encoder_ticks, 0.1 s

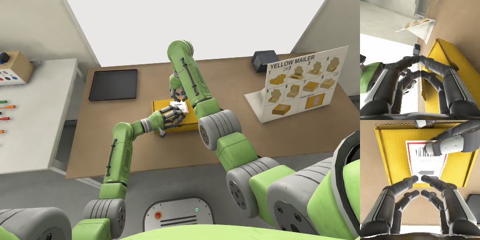R joints -13 21 43 38 46 -129 -32, 601 -80 872, 0 -1 -100, -1 100 -1, 4, tips 19 -10 146, 18 10 147, -18 9 146, -18 -9 146. L joints -5 -16 38 60 106 -76 -60, 508 -67 869, 33 -93 -15, -28 5 -96, 0, tips 18 4 145, 18 -5 145, -18 -2 144, -18 7 144. Torso joints 706. Base. Camera 100 -9 1535, 49 -7 -87, -13 -99 0
1901,2285,2541,2483,2570,583,1689,4,19,-10,146,18,10,147,-18,9,146,-18,-9,146,1990,1863,2479,2732,3255,1178,1366,0,18,4,145,18,-5,145,-18,-2,144,-18,7,144,706,0,0,2048

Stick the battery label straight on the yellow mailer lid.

1901,2286,2541,2483,2570,583,1688,4,19,-9,147,18,10,147,-18,10,147,-18,-9,147,1990,1856,2495,2725,3238,1172,1448,1,18,-24,125,18,34,112,-18,34,114,-18,-30,115,706,0,0,2048
